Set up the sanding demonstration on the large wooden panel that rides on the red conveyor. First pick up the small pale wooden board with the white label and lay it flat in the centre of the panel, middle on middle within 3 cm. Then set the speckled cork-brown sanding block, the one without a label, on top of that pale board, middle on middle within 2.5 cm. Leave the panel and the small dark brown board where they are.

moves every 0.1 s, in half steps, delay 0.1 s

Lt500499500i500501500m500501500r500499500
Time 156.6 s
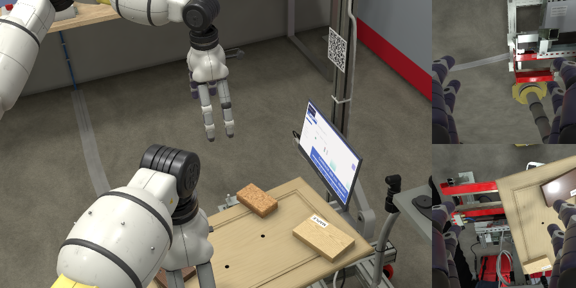C538 R468746438500600499478501598202t529383735i529616735m471616735r471384735e410673335 L479753611500600500522500402202t529617735i529383734m471383734r471617734e368657650

R499500492 L505500491498502499500t500488500i500512500m500512500r500488500
R496498476 L515500476498504496500i500512500m500512500r500488500
R495498456 L529500453498510493500t500490500i500511500m500511500r500489500
R493498437 L542498428497516487500t500494500i500511500m500511500r500489500
R493500434e478502442 L551500415496518486500t500495500i500511500m500511500r500489500
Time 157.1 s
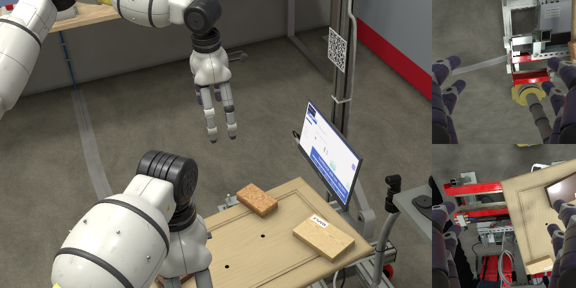C538 R467745431500600499478501597202t529383735i529616735m471616735r471384735e409673331 L483754604503600498517498401180t529603735i529397735m471397735r471603735e370656648

R492500438e478500448 L553504409496520483500t500495500i500511500m500511500r500489500
R493500452e482500459 L554506407493524481500t500493500i500511500m500511500r500489500
R496502465 L556504406491526479500t500492500i500511500m500511500r500489500
R497502482 L558504405490526478500t500492500i500504500m500504500r500496500
R500502494 L562504408489526475500t500492500i500504500m500504500r500496500
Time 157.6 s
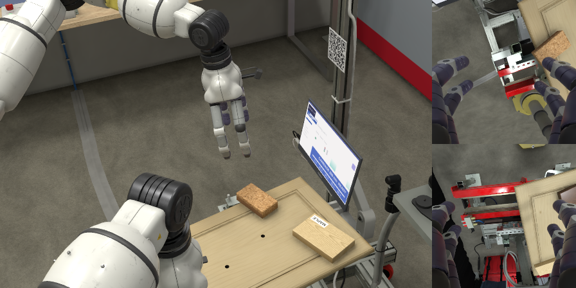C538 R466745418500600500478500597202t529383735i529616735m471616735r471384735e404674318 L499754579517598493495493400151t529592735i529415735m471415735r471585735e380653640

L559506414489526475500t500491500i500503500m500503500r500497500
L559510417488528474500t500501500i500506500m500506500r500495500
R500500500 L561512415488528474500t500492500i500519500m500519500r500481500
L562514414488528474500t500498500i500504500m500504500r500496500
L560516412488528474500t500486500i500512500m500512500r500487500
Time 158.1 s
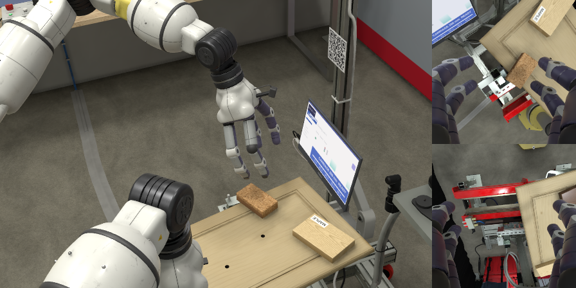C538 R466746418500600499478501598202t529383735i529616735m471616735r471384735e404674318 L515757556531593480469490405128t529582735i529428735m471428735r471572735e390655634

L558516415489528475500t500501500i500490500m500490500r500510500
R500500500 L559516414489528475500
L563516409489528475500
L564518408489526475500e547550482
L563518412488526477500e547554482
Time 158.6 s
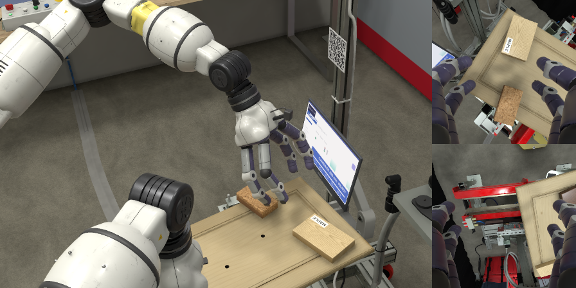C538 R466745418500600499478501597202t529383735i529616735m471616735r471384735e404674318 L532761531541584465444493417136t529581735i529420735m471420735r471580735e402662628

L561518415488524477500e545552478
L562516411490522478500e548552470
L555516416491518479500e545548468
L549514426491516482500e539530462
L539512444493512486500e531520466
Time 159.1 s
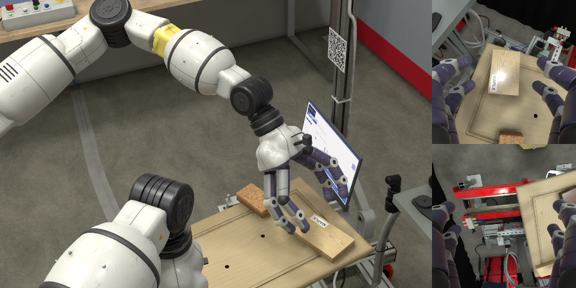C538 R466746418500600499478501598202t529383735i529616735m471616735r471384735e404674318 L547765507544575451427498431137t529582735i529419735m471419735r471581735e416674618

L529506459493508489500e521516478
L516504477e511510491
Le500502500
hold
L500500503500500497500
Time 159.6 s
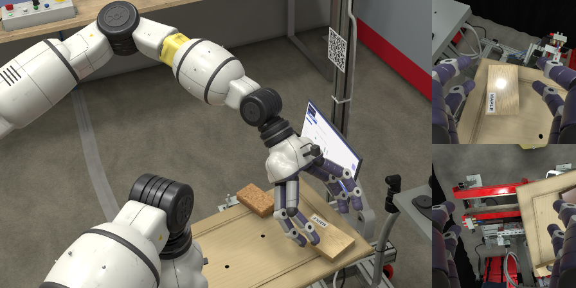C538 R466746418500600499478501598202t529383735i529616735m471616735r471384735e404674318 L553766500545571446424500435137t529582735i529419735m471419735r471581735e421678612

L502500501
Lt500496500i500501500m500501500
L500510500t500485500i500511500m500511500r500489500
L502528501t500487500
L505542504i500511500m500511500r500489500e508504491
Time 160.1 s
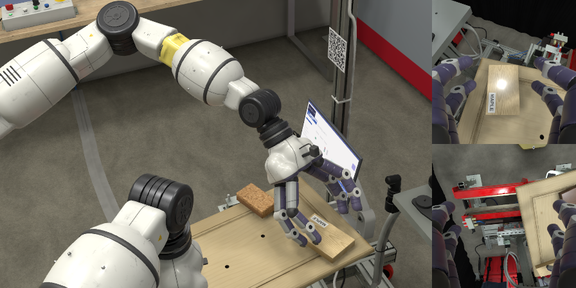C538 R466745418500600499478501598202t529383735i529616735m471616735r471384735e404674318 L553767500546571446424500435121t529572735i529425735m471425735r471575735e421678612

L505546504i500512500m500512500r500489500e510494482
L504534501t500498500i500512500m500512500r500488500e507496485
L502526501t500490500i500512500m500512500r500488500e506500490
L502516501t500489500i500512500m500512500r500488500e504496493
Lt500488500i500512500m500512500r500495500
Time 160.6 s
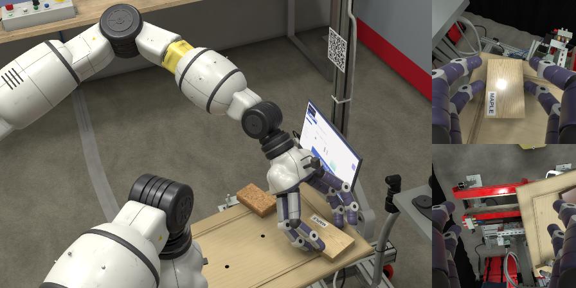C538 R466746418500600499478501598202t529383735i529616735m471616735r471384735e404674318 L554777500546571446424500435093t529562735i529443735m471443735r471559735e423679609

Lt500488500i500512500m500500499r500502500
Lt500487499i500513499m500499499
L500500500t500487499i500506499
Lt500494500i500505500
Lt500495500i500503500
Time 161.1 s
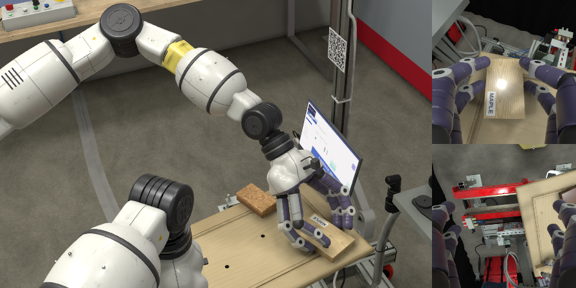C538 R466746418500600499478501598202t529383735i529616735m471616735r471384735e404674318 L554777500546571446424500435057t529542734i529459734m471444734r471559735e423678609

Li500504500m500505500r500495499
L500494500t500490497i500515496m500517497r500482497
L500484500t500499500i500501500m500503500r500500499
L498470499t500493498i500509497m500512498r500487498
L491458498t500487496i500518494m500526495r500473495
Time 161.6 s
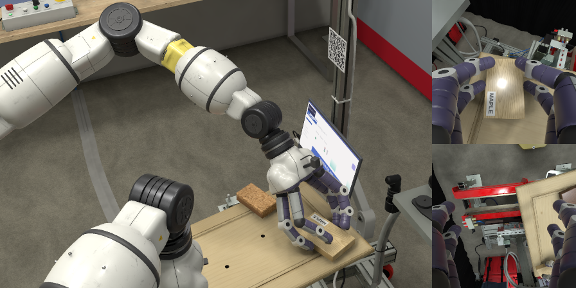C538 R466746418500600499478501598202t529383735i529616735m471616735r471384735e404674318 L554775500546571446424500435042t529535733i529467733m471446734r471558734e423678609

L483454496t500479493i500529489m500536491r500462491
L471456497t500485495
L474474497t500494498i500509497m500535491r500465492
L487488497t500522507i500470511m500517500r500480500
L498498499i500469511m500520500r500476500
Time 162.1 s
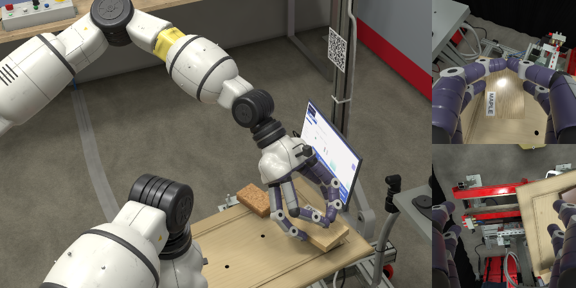C538 R465746418500600499478500598202t529383735i529616735m471616735r471384735e404674318 L549766499547570446424501435000t529517728i529492724m471447734r471556734e419670611

Lm500523499r500473499
Lm500528497r500470497
Lm500532495r500468494
Lm500535494r500465493
Lm500538492r500462491
L488494498m500541490r500459489
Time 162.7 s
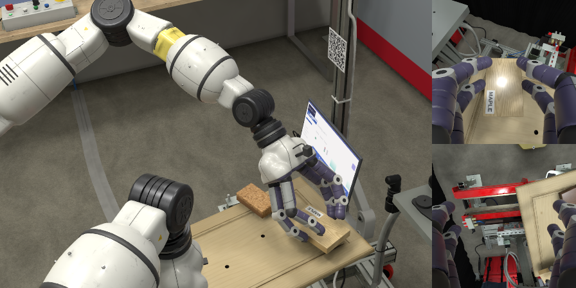C538 R466746418500600499478501598202t529383735i529616735m471616735r471384735e404674318 L549766499546571446424500435049t529538734i529463734m471445738r471554738e419670611

L471488497m500544488r500456488
L446480496m500547487r500454487
L422474497m500550485r500451485
L406478497m500552483r500449483
L399488493502500501500m500555482r500446482
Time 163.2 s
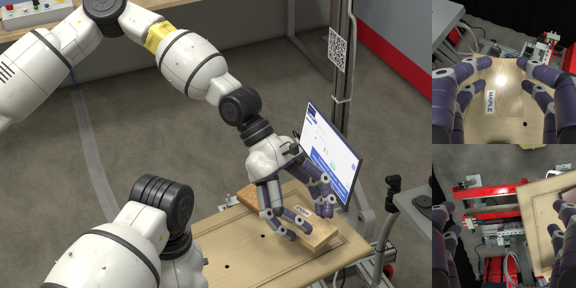C538 R466746418500600499478500598202t529383735i529616735m471616735r471384735e404674318 L538763499547570446424501435049t529538734i529463735m471445738r471554738e413662614

L394496489m500557480r500444480
L391498487502500504500m500560478r500441478e451426493
L397508486m500562477r500439477e458440491
L411522488m500563477r500438477e470450483
L437530491e487466478
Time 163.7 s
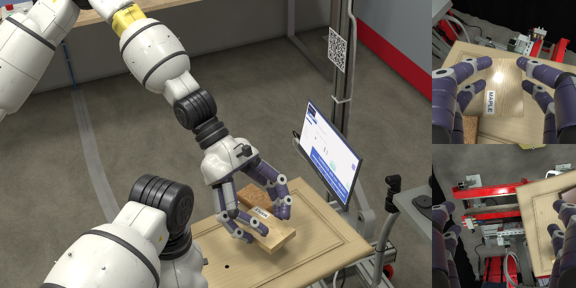C538 R465745418500600500478500598202t529383735i529616735m471616735r471384735e404674318 L511761496549569446425501434050t529538734i529463734m471446738r471554738e399640612

L468528494e500488484
L488526495503500503500e511506493
L494530498e514510493
L493528496e514518509
L488528495e516540531
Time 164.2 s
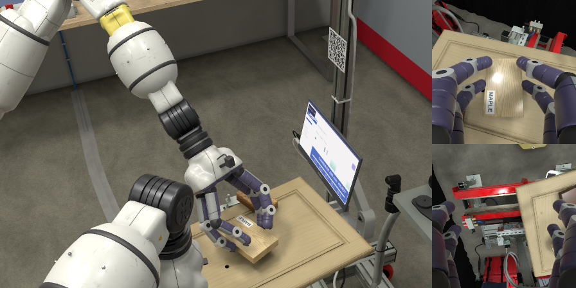C538 R466746418500600499478501598202t529383735i529616735m471616735r471384735e404674318 L503768496548570447425501434050t529538734i529463735m471446738r471554738e398632604

L493534499e519562549
L496538499e521578559
L497532500e516572553
R500500500 L499520502e509552539
L499510502e505526519
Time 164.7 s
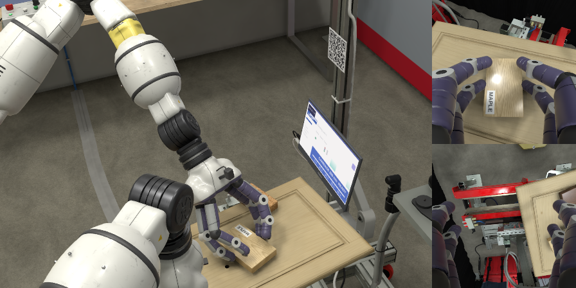C538 R466746418500600499478501598202t529383735i529616735m471616735r471384735e404674318 L501776495548571448425501433050t529538734i529463735m471446738r471554738e403649616

Le501510508
Le499506504
L499504502e500504503
Le500504503
Le500504503
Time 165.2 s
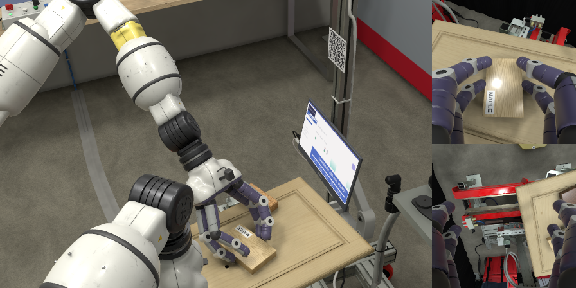C538 R466746418500600499478501598202t529383735i529616735m471616735r471384735e404674318 L501777495548571448425501434050t529538734i529463735m471446738r471554737e403652619

L500500500
hold
hold
hold
hold
hold
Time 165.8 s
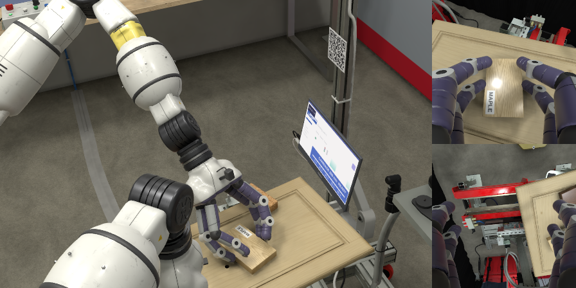C538 R466746418500600499478501598202t529383735i529616735m471616735r471384735e404674318 L501777495547571448425501434050t529538734i529463735m471446738r471554737e403651618

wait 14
Lt500509500i500490500m500554480r500446480
Lt500521500i500479500m500543484r500457484
Lt500531500i500469500m500529489r500471489
Lt500525500i500474500m500524491r500476491
Lm500520493r500480493
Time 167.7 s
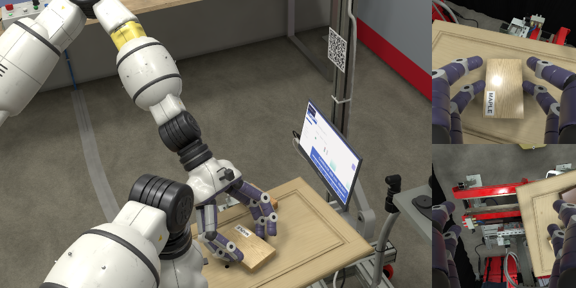C538 R466746418500600499478501598202t529383735i529616735m471616735r471384735e404674318 L501777495547571447425501434102t529565734i529437735m471445734r471554734e403651618

Lm500517495r500483495
Lm500514496r500486496
Lm500511498r500489498
Lm500507499r500493499
Lm500504500r500496500
Lm500501500r500499500
Lm500498501r500502501
Lm500495501r500505501
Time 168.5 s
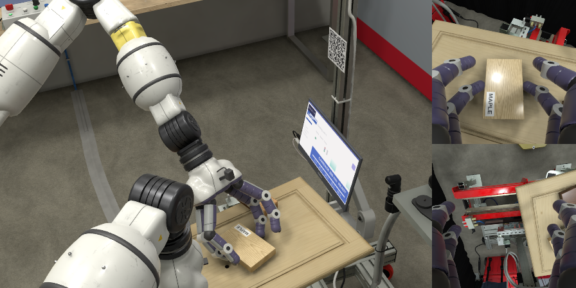C538 R466746418500600499478501598202t529383735i529616735m471616735r471384735e404674318 L501777495547570447425501434120t529573734i529427735m471444733r471556733e403652619

Lm500492501r500508501
Lm500488501r500511501
Lm500489501r500511501
Lm500492500r500508500
Lm500496500
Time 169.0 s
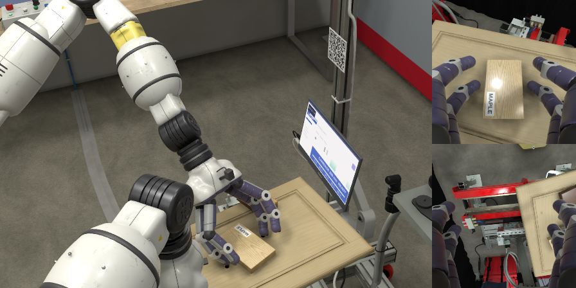C538 R466746418500600499478501598202t529383735i529616735m471616735r471384735e404674318 L501777495547570447425501434120t529573734i529427735m471430735r471570735e403652619

L500498500r500502500
L500484500m500499500r500501500e493488499
L502466501e487484503
L500454506503500503500e481482507
L499452510508500506500e480492515
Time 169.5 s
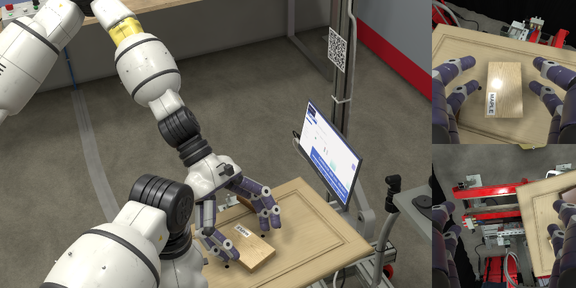C538 R466746418500600499478501598202t529383735i529616735m471616735r471384735e404674318 L501772496548570447425501434120t529573734i529427735m471428734r471572734e401650619

L500452513509500508500e482500519
L506454531513502513500
L511460556520502520500
L515474573525502523500
L517494577526502525500
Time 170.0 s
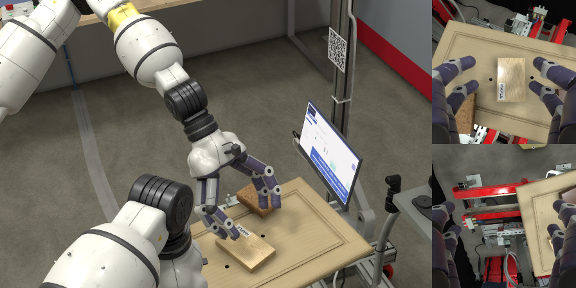C538 R466746418500600499478501598202t529383735i529616735m471616735r471384735e404674318 L502761505539581457425501434120t529573734i529427735m471428734r471572734e397650624

L519508576528500526500
L521510578529500524500
L520506579529500524500
L518508581530498523500
L518514578529498522500
